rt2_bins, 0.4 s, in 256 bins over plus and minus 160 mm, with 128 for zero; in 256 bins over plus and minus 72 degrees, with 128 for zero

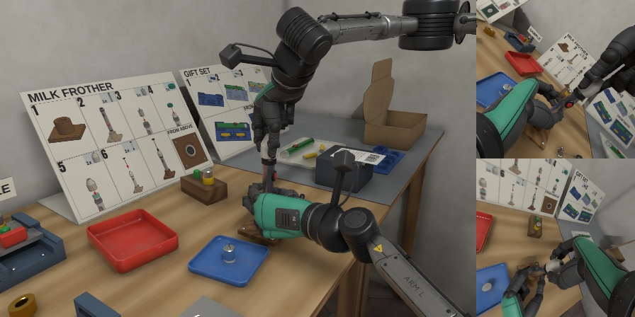R 529 31 176, 1 0 -100, 77 -64 1, 24, tips 15 28 124, 24 65 125, 6 68 125, -10 41 57, -22 41 52. L 526 36 88, 63 -76 -17, -77 -64 0, 16, tips 15 -31 124, 25 -62 125, 7 -62 125, -10 -42 56, -22 -41 51. Base. Camera 196 570 383, 56 -75 -34, -81 -59 -2

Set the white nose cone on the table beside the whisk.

0 128 128 129 128 129 156 232 128 128 128 128 128 128 128 128 128 128 130 127 127 129 127 128 128 128 128 128 128 252 128 128 128 128 128 128 128 128 128 128 128 128 128 128 128 128 128 128
